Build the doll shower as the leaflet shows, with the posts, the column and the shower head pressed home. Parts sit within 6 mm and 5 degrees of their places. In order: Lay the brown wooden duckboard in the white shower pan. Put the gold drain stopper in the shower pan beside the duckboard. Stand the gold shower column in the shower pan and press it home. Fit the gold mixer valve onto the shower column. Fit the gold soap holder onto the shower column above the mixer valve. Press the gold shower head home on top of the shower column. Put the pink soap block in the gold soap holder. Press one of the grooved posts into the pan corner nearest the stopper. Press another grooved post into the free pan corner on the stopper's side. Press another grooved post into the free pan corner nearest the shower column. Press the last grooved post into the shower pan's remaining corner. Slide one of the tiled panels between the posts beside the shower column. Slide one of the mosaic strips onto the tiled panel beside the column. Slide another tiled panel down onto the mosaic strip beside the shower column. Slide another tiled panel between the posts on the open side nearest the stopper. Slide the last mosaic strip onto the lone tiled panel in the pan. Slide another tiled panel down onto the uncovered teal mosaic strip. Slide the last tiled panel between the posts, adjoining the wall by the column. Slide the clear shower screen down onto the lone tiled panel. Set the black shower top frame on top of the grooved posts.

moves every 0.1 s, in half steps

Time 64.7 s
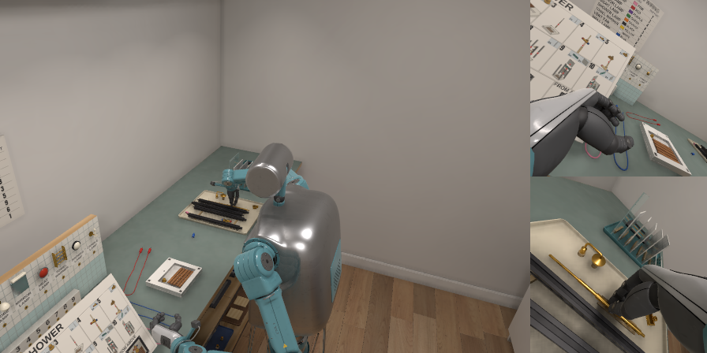C527 R471775697498600494533507594000t515541625i521552626m504552625e533708658 L437755479496526596600500505031t515477625i521430625m504430625e535751436

R487500505502500499500t500501499i500499499m500501499
R475498509504500499500t500495500i500505500m500505500
R466496511504500499500t500498500i500502500m500501501
R462496512504500499500t500493500i500507500m500506501
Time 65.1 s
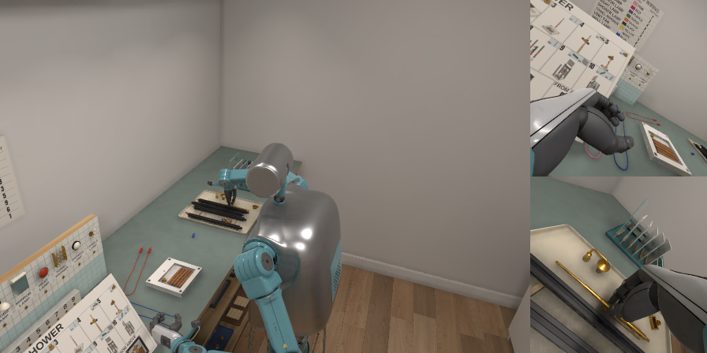C527 R468775699498600495533505594000t515540624i521554625m504555625e528710656 L437755479496526596600500505031t515477625i521430625m504430625e535751436

R462496512504500499500t500498500i500502500m500501500
R466496511504500499500t501494500i500506500m500506500
R473498509504500499500
R487500505
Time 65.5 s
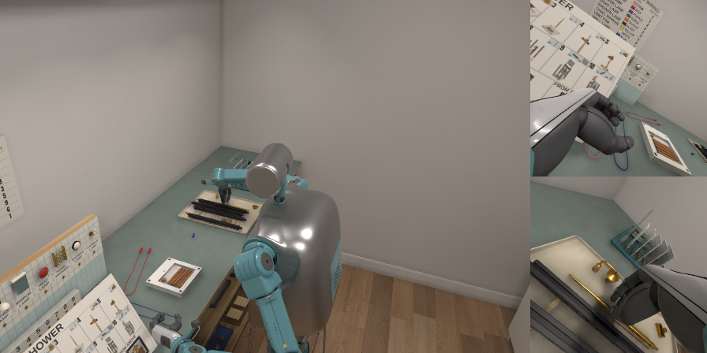C527 R460774702499600498533502594010t515534624i521560625m504560625e520711654 L437755479496526596600500505031t515477625i521430625m504430625e535751436

Rt500498500
hold
R500500500
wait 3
R500502500
R500504500
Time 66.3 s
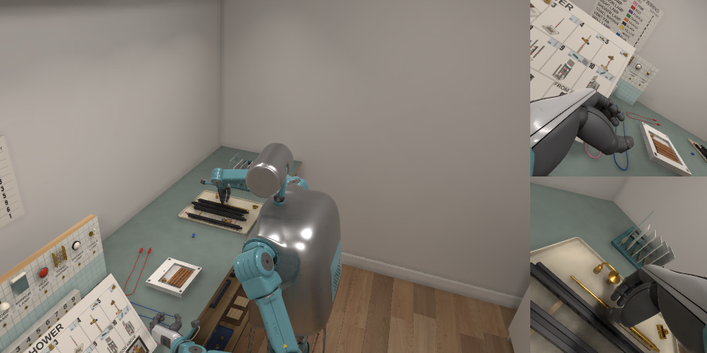C527 R459774702499600498533502594013t515533624i521561625m504561625e519711653 L437755479496526596600500505031t515477625i521430625m504430625e535751436

R500506500
R500508500
R500508500
R500506500
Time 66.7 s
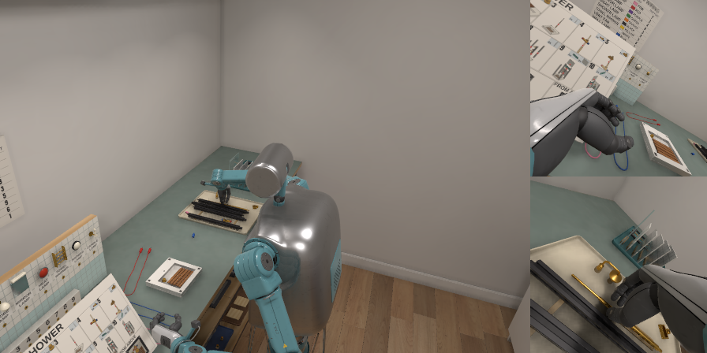C527 R459776702499600498533502594013t515533624i521561625m504561625e519712653 L437755479496526596600500505031t515477625i521430625m504430625e535751436

R500506500
R500506500
R500506500
R500506500
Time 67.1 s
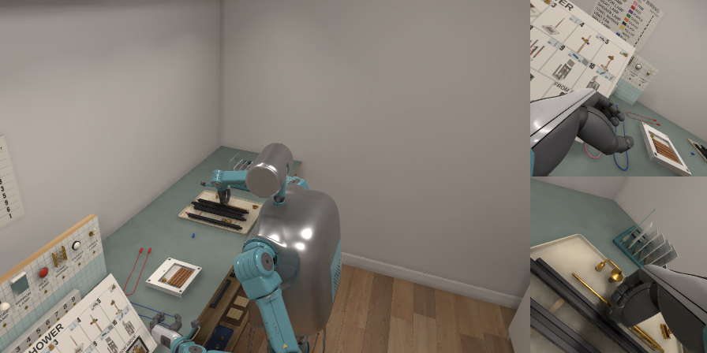C527 R459777702499600498533502594013t515533624i521561625m504561625e518712653 L437755479496526596600500505031t515477625i521430625m504430625e535751436

R500506500
R500506500
R500504500
R500506500
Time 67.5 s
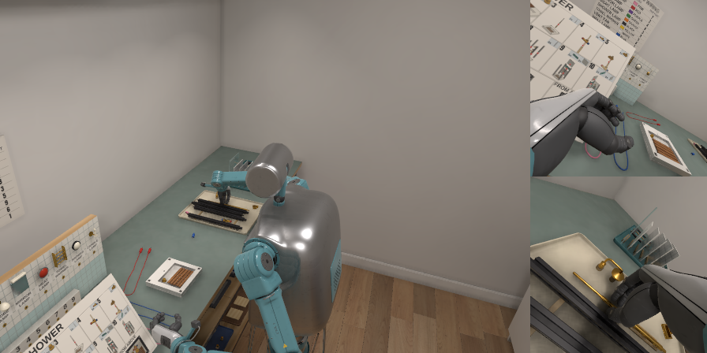C527 R459778702499600498533502594013t515533624i521561625m504561625e518712653 L437755479496526596600500505031t515477625i521430625m504430625e535751436

R500508500
R500500500
Rt500499501
hold
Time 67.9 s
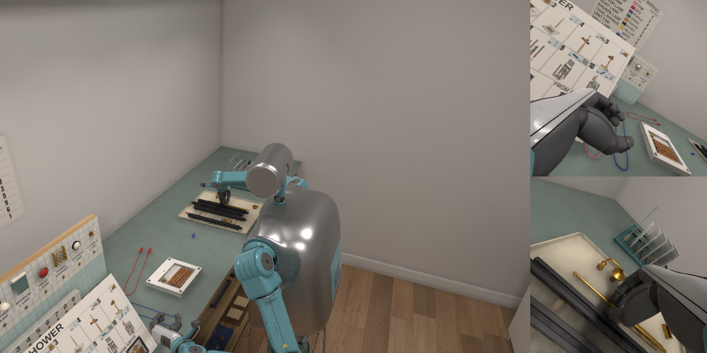C527 R459778702499600498533502594014t515533624i522561625m504561625e518713652 L437755479496526596600500505031t515477625i521430625m504430625e535751436

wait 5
R500502500
R500504500
hold
R500504500t500500499
hold
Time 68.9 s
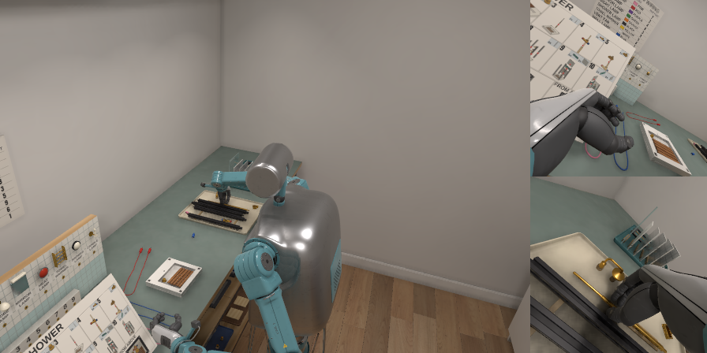C527 R459778702499600498533502594014t515533625i521561625m504561625e518713652 L437755479496526596600500505031t515477625i521430625m504430625e535751436

hold
hold
Ri499500500
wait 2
Rt500502500i500498500m500497500
Rt500503500i500496500m500495500
hold
R499502498t500503500i500495500m500495500
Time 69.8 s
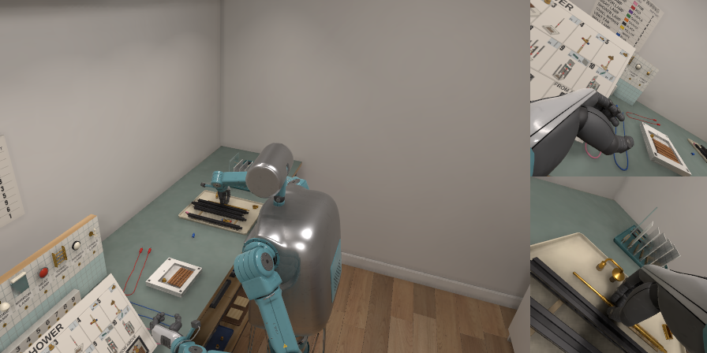C527 R459778702499600499533502594007t515535624i521558625m504557625e518713652 L437755479496526596600500505031t515477625i521430625m504430625e535751436

Rt500503500i500495500m500495500
Ri500495500m500495500
Rt500503501i500495500m501500500
Rt500502499i500499499m501499499
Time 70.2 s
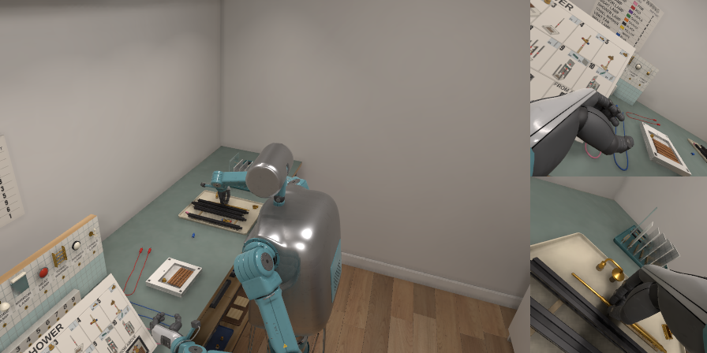C527 R459778702499600499533502594002t515537624i521554626m504554626e518713652 L437755479496526596600500505031t515477625i521430625m504430625e535751436

Rt501506498i500497498m500498498
Rm500497498
Rt501507498i500495499m500495499
hold
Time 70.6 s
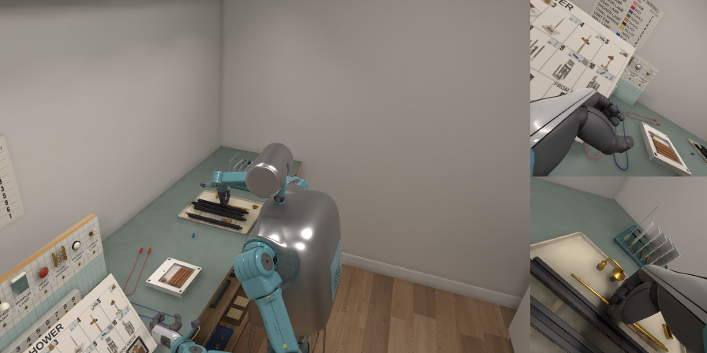C527 R459778702499600498533502594001t515538624i521554625m504554625e518713652 L437755479496526596600500505031t515477625i521430625m504430625e535751436

R500502500
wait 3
R500502500
R499502498501500502500
R499500498
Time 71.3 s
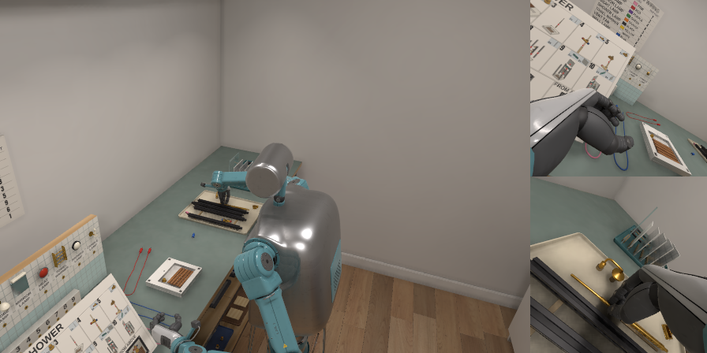C527 R459778702499600499533502594000t515538624i521553625m504553626e518713653 L437755479496526596600500505031t515477625i521430625m504430625e535751436

R499496498501500504500
R499494498501502504500
R501494498501502504500
R501494498501500504500m500496498
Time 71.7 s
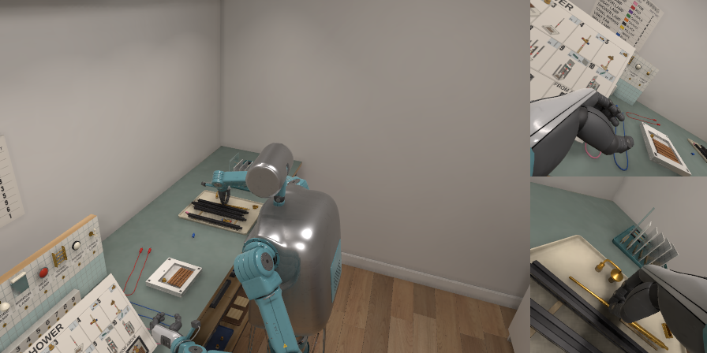C527 R459777702497600499534502594000t516541623i521551625m504553626e520712653 L437755479496526596600500505031t515477625i521430625m504430625e535751436

R502496499501500504500i500497499
R502496501501500504500
Rt500504499i499496498
R500498500t500503499i499497499
